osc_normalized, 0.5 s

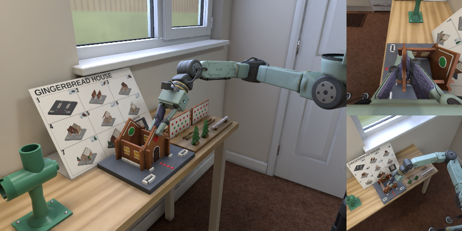R 647 390 130, -4 74 -67, 100 6 1, 7. Base. Camera 154 910 475, 59 -72 -38, -77 -63 0

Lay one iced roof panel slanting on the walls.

[0.000, 0.000, 0.000, 0.000, 0.000, 0.000, 0.56, 0.000, 0.000, 0.000]
